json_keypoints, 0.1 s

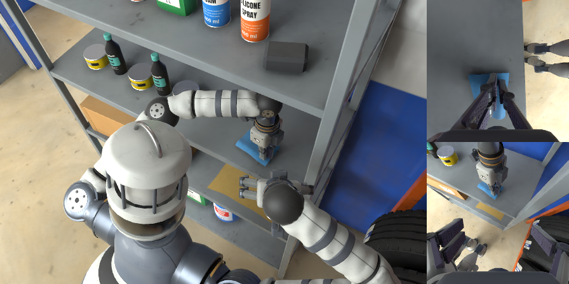R 285 -177 1081, 51 27 -82, 47 -88 0, 120. L 442 -75 927, 0 0 -100, -99 14 0, 3. Camera -88 -312 1836, 44 35 -82, 53 -84 -7
{"right": {"points": [224.3, -208.8, 1179.5, 252.7, -115.0, 1081.0, 318.1, -238.7, 1081.5]}, "left": {"points": [441.0, -75.4, 1047.1, 430.2, -73.7, 927.0, 453.0, -77.0, 927.1]}}

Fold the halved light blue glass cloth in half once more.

{"right": {"points": [224.3, -208.6, 1179.7, 252.7, -114.8, 1081.3, 318.2, -238.5, 1081.7]}, "left": {"points": [429.8, -69.3, 1068.2, 420.5, -68.0, 947.3, 454.8, -73.2, 949.6]}}
